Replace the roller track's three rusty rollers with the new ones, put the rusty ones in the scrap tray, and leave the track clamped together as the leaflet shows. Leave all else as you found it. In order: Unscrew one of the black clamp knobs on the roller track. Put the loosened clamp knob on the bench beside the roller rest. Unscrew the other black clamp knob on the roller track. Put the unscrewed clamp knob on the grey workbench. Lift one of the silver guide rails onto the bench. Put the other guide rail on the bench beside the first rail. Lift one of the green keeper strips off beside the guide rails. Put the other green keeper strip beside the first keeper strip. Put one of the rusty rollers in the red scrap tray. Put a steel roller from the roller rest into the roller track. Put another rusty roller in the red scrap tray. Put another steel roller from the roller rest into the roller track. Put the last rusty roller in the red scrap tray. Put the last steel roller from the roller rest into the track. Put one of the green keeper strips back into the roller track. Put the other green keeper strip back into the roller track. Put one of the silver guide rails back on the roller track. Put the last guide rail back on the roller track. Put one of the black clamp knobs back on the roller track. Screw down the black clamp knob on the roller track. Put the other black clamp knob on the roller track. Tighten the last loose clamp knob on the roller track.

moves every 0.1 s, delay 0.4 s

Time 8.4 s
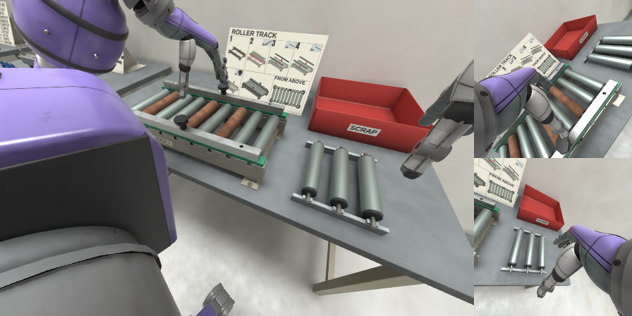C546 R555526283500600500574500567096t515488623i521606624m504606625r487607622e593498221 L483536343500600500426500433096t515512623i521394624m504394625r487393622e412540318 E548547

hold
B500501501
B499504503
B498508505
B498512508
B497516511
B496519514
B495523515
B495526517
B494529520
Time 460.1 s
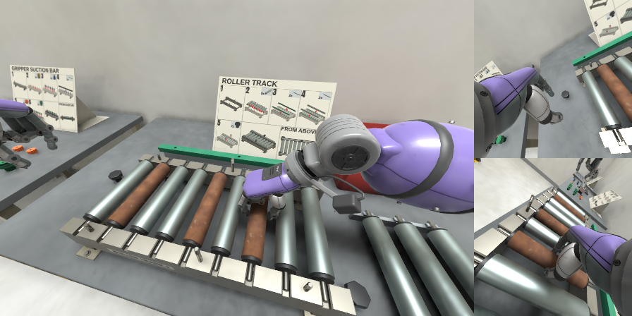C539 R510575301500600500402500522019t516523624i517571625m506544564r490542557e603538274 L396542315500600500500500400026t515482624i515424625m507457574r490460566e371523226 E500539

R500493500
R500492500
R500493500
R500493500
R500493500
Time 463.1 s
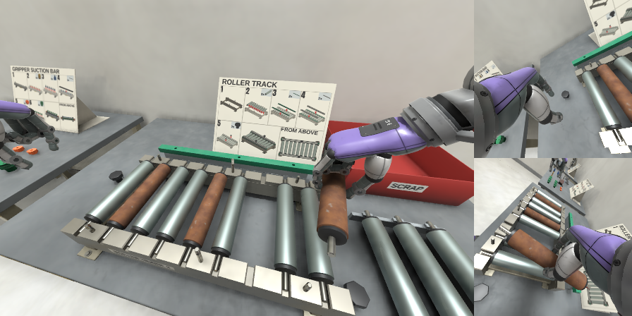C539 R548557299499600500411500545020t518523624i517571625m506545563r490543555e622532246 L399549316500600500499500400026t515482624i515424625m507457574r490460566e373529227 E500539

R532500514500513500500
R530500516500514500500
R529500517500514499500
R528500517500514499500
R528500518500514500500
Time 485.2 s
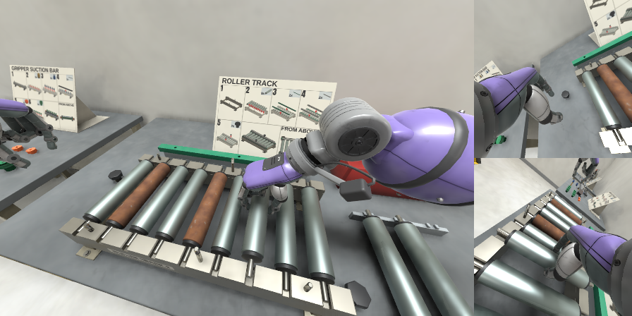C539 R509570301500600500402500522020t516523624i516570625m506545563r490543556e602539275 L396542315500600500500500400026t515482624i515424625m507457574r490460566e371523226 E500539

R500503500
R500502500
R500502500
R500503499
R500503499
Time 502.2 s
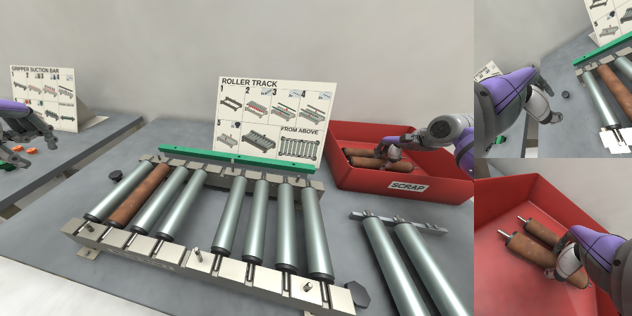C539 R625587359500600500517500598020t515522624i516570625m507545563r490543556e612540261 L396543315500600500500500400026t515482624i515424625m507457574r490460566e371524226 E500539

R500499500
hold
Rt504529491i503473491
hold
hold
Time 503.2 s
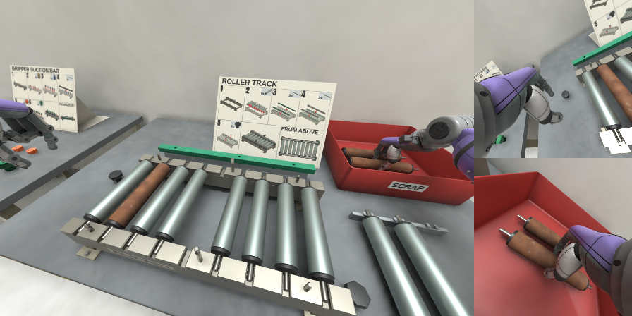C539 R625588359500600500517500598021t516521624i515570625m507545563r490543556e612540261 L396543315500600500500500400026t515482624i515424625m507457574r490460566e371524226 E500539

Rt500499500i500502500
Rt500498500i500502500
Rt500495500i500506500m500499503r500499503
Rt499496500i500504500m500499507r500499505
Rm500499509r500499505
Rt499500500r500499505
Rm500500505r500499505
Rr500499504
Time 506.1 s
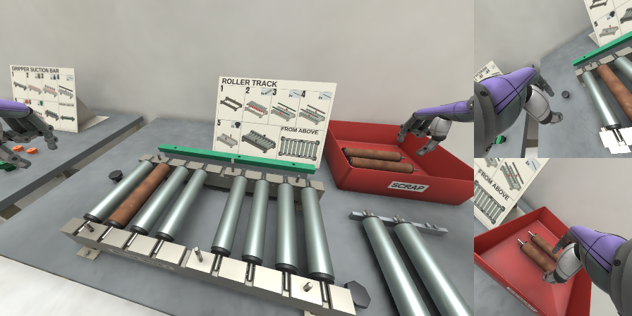C539 R620557343501600501496499600032t515514625i515579625m507543574r490540566e619531249 L396543315500600500500500400026t515482624i515424625m507457574r490460566e371524226 E500539

R493500479500487500500
R493500479499487500500
R492500479499487501500
R492501478500487501500
R493500479500488500500
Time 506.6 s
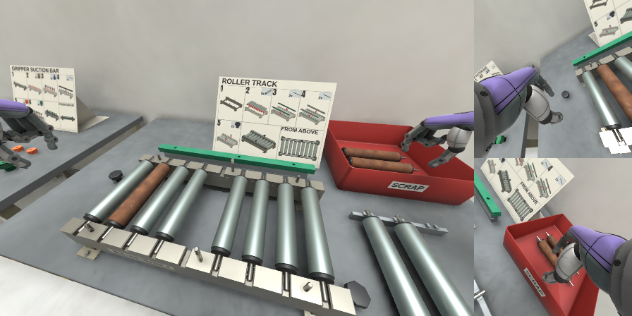C539 R616558332501600501472500596032t515514625i515579625m507543574r490540566e622528239 L396543315500600500500500400026t515482624i515424625m507457574r490460566e371524226 E500539

R493500479499487500500
R493500479499487501500
R493500479500488501500
R492500479500487500500
R492501479499487500500
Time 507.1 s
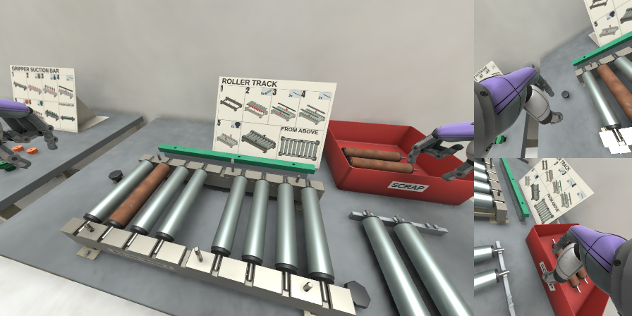C539 R612557320501600501449500586032t515514625i515579625m507543574r490540566e624525229 L396543315500600500500500400026t515482624i515424625m507457574r490460566e371524226 E500539

R492501479499487500500e500498489
R492501478500487501500
R491503478500488501500
R490505478499488500500
R490507478499488500500
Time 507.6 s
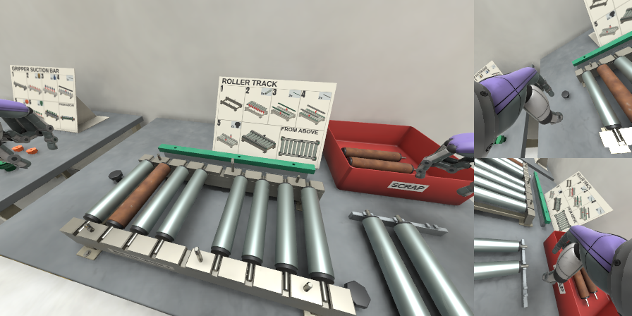C539 R607558308501600500430500571032t515514625i515579625m507543574r490540566e624521221 L396543315500600500500500400026t515482624i515424625m507457574r490460566e371524226 E500539

R490509477500488500500
R490509477500489500500
R490509477499488500500
R490508478499488501500
R489509477500488501500e498499488
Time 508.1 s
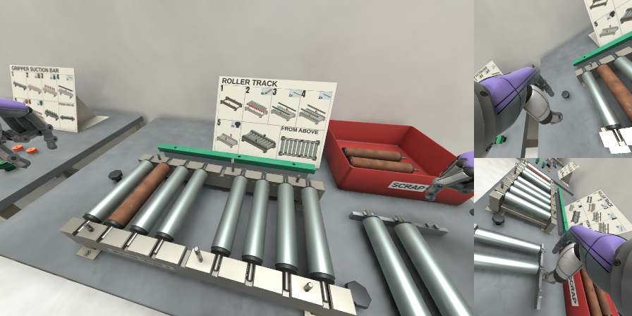C539 R602560296500600501415500553032t515514625i515579625m507543574r490540566e623518214 L396542315500600500500500400026t515482624i515424625m507457574r490460566e371523226 E500539

R489510477500489500500
R490513479500489500500
R493520485499492500500
R496524491499495500500
R498523495
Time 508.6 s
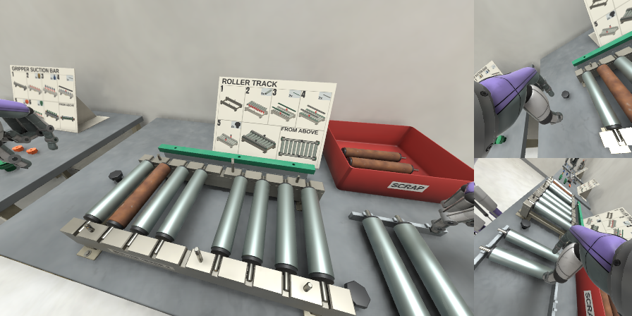C539 R596565283500600501405500532032t515514625i515579625m507543574r490540566e622516206 L396543315500600500500500400026t515482624i515424625m507457574r490460566e371524226 E500539

R500521498
R500515500
R500510500
hold
R501501500
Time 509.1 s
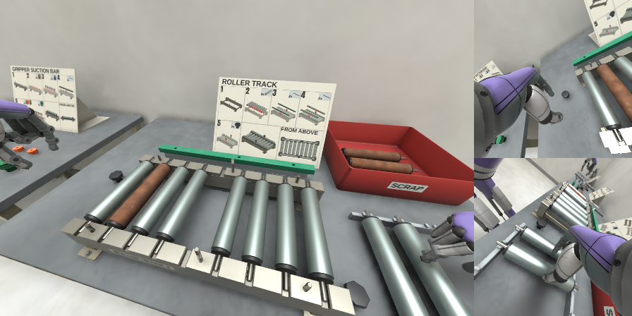C539 R596583276500600500403500523032t515514625i515579625m507543574r490540566e623522202 L399549316500600500499500400026t515482624i515424625m507457574r490460566e373529227 E500539

hold
R500500500
hold
R500501500
R500503500
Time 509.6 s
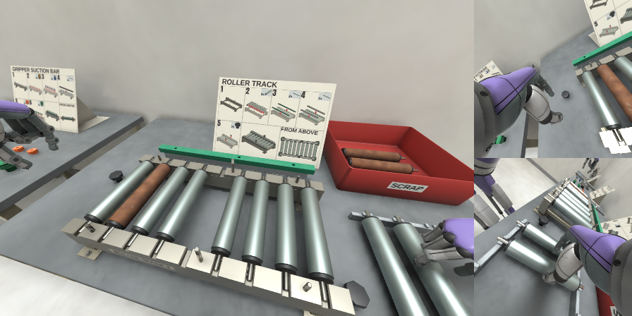C539 R596587276500600500403500523032t515514625i515579625m507543574r490540566e623522202 L399549316500600500499500400026t515482624i515424625m507457574r490460566e373529227 E500539

R500505500
R500507500
R500509500
R499511500
R499510500
R500507500
R500505500
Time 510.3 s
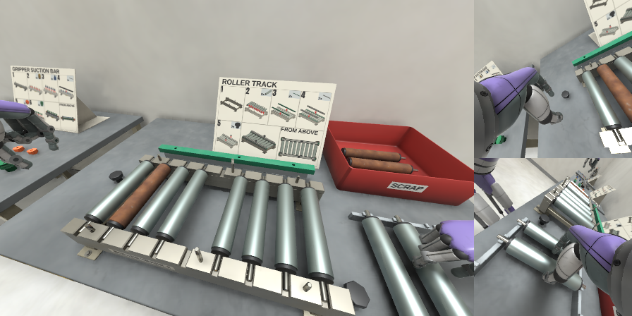C539 R596589276500600500403500523032t515514625i515579625m507543574r490540566e623522203 L399549316500600500499500400026t515482624i515424625m507457574r490460566e373529227 E500539

R500504500
hold
hold
hold
Rt500506500i500495500
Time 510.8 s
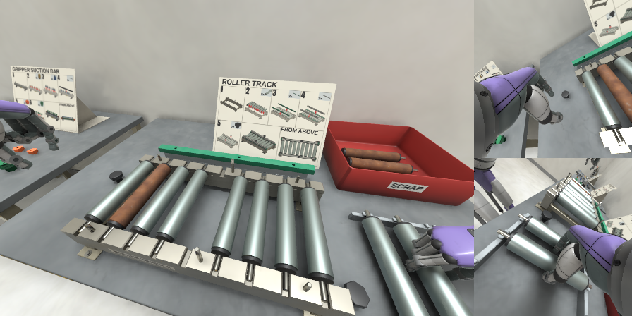C539 R596593276500600500403500523032t515514625i515579625m507543574r490540566e623523204 L399549316500600500499500400026t515482624i515424625m507457574r490460566e373529227 E500539

hold
Ri500495500
Rt500500499i500495500
Ri500494500
hold
Ri500494500
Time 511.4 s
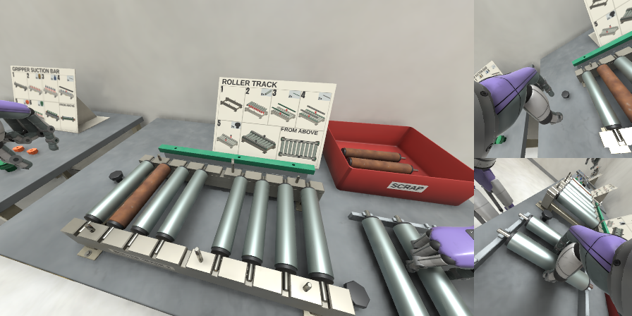C539 R596594276500600500403500523026t515518625i515575625m507543574r490540566e623523204 L399549316500600500499500400026t515482624i515424625m507457574r490460566e373529227 E500539

Rt501506500i501494499
Rt501517498i502484496m500500498r500500498
Rt502527494i504475491m500500497r500500497
Rt502528493i504473490m500500497
Rt503530492i505471489m500500497r500500497
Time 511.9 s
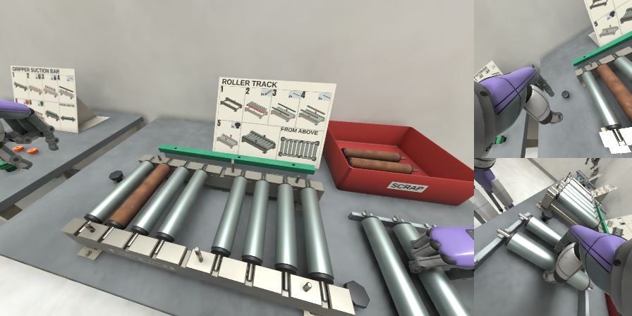C539 R596594276500600500403500523024t515517624i515570626m507543574r490540566e623523204 L399549316500600500499500400026t515482624i515424625m507457574r490460566e373529227 E500539

Rm500500497r500500497
Rm500500497
Rt500529492m500500497r500500497
hold
R500500499500499500500t500529491m500500497r500501497
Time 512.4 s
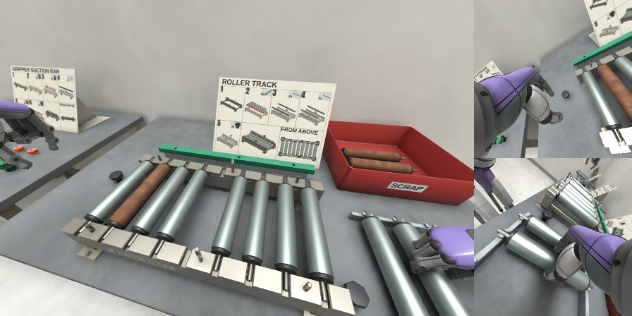C539 R596594276500600500403500523021t516520624i517568626m507543570r490540562e623523204 L399549316500600500499500400026t515482624i515424625m507457574r490460566e373529227 E500539

R500499500
R500497500m500500497r500501498
R500494500
R500491500
R501488500m500501499r500501499
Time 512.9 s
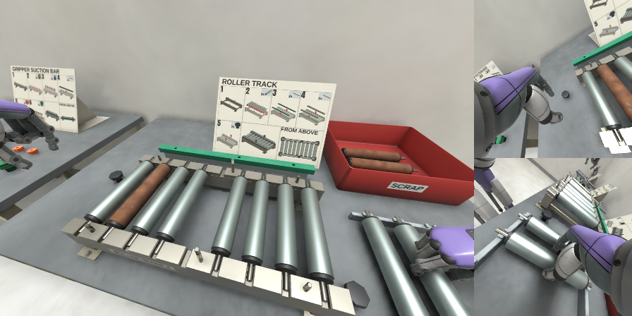C539 R596594276500600500403500524020t517520625i519568626m507543566r490541558e623523204 L399549316500600500499500400026t515482624i515424625m507457574r490460566e373529227 E500539

R501485500
R500484500
R500485499
R500489500t505529491m500501500r500501500
R500493500t507529491
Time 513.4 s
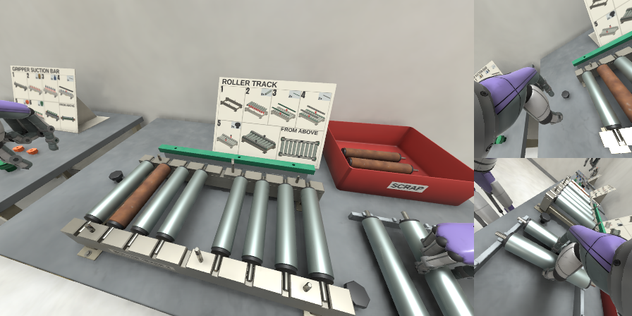C539 R596590276500600500403500524021t518521625i520568626m507544563r490542556e623522203 L399549316500600500499500400026t515482624i515424625m507457574r490460566e373529227 E500539

R500496500
hold
Rt506529491
hold
hold
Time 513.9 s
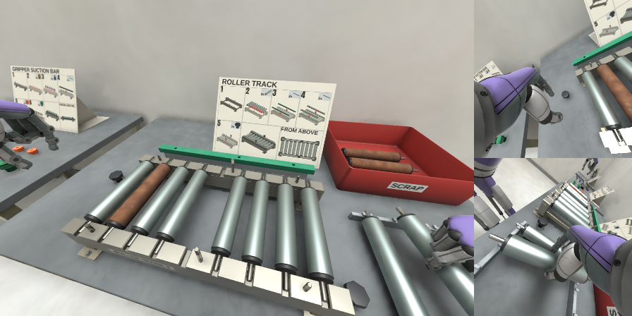C539 R596584276500600500403500523021t515521624i521568626m507545563r490543556e623521202 L399549316500600500499500400026t515482624i515424625m507457574r490460566e373529227 E500539

R499496500
R499493500
R500488500
R501484500t505529491e499503498
R500479500
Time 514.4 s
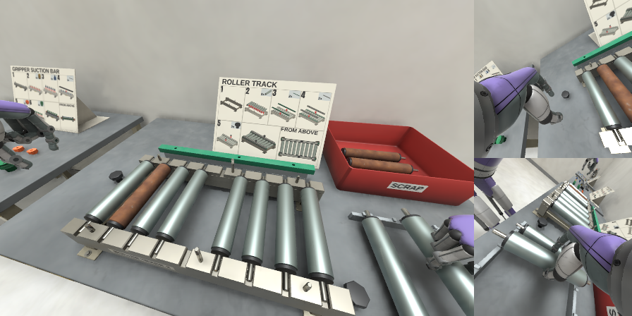C539 R596584275500600500403500523021t518521625i521568626m507545563r490543556e623521202 L399549316500600500499500400026t515482624i515424625m507457574r490460566e373529227 E500539

R498475501
R492472503
R484472505
R477477507
R472484509
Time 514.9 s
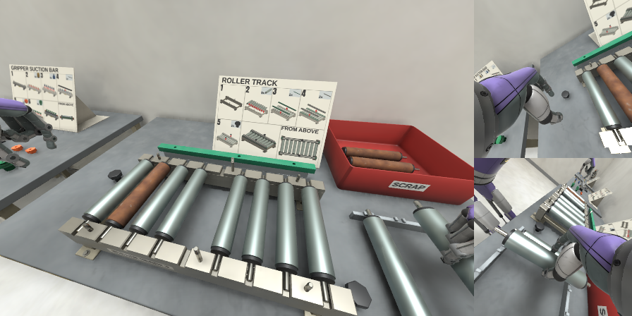C539 R593568277500600500402500522021t520520625i520568626m507545563r490543556e621515202 L396542314500600500500500400026t515482624i515424625m507457574r490460566e371523226 E500539

R469489509
R467491510
R466491510
R467491510
R467492510
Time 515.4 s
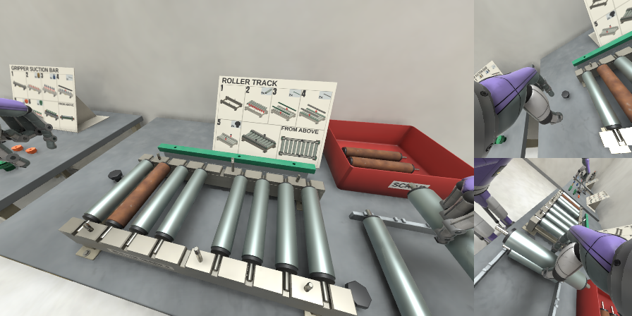C539 R582557280500600500402500522021t520520625i520568626m507545563r490543556e622516207 L396542315500600500500500400026t515482624i515424625m507457574r490460566e371523226 E500539

R466492510
R467493509
R468495509
R466496509e495510537
R466497509
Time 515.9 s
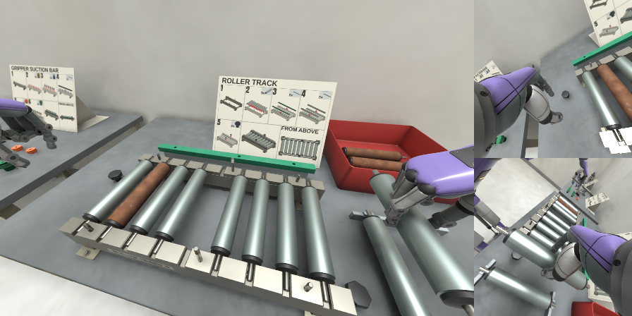C539 R564552286500600500402500522021t520520625i520568626m507545563r490543556e624520220 L396542314500600500500500400026t515482624i515424625m507457574r490460566e371523226 E500539

R465498509
R466500508e488508537
R466499508
R466499509
R465499509
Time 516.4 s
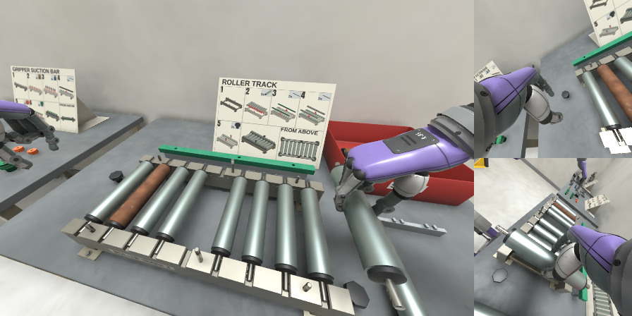C539 R548558290500600500403500523021t520520625i520568626m507545563r490543556e623534239 L399549316500600500499500400026t515482624i515424625m507457574r490460566e373529227 E500539

R466499509e480502534
R467499508
R466498509
R466498509
R466499509
